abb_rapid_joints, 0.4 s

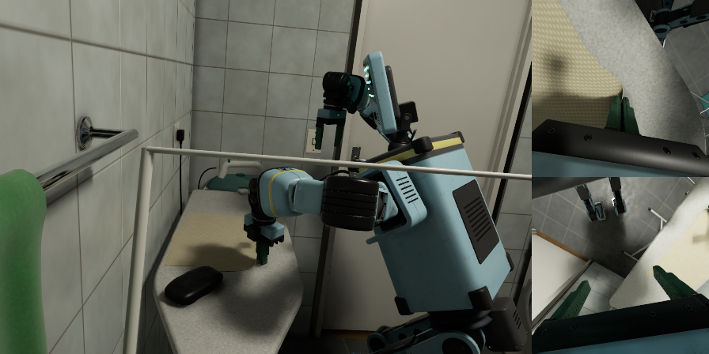R joints 157 2 -76 84 -55 106 -89, 361 56 1171, 0 0 -100, 0 100 0, 110. L joints 82 116 -57 136 104 -71 107, 286 442 894, 5 -11 -99, -99 9 -6, 2. Torso joints 346. Camera -317 1166 1374, 63 -74 -25, -74 -66 9
T_ROB_R: MoveAbsJ [156.7,2.0,-76.0,83.5,-55.0,106.2,-88.8], vmax, fine, tool0;
T_ROB_R: g_MoveTo 110.0;
T_ROB_L: MoveAbsJ [82.4,115.7,-56.9,136.3,104.0,-71.5,107.3], vmax, fine, tool0;
T_ROB_L: g_MoveTo 2.3;
Set_torso [346.0];

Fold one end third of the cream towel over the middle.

T_ROB_L: MoveAbsJ [82.5,114.8,-52.6,137.1,104.2,-75.8,104.3], vmax, fine, tool0;
T_ROB_L: g_MoveTo 1.8;
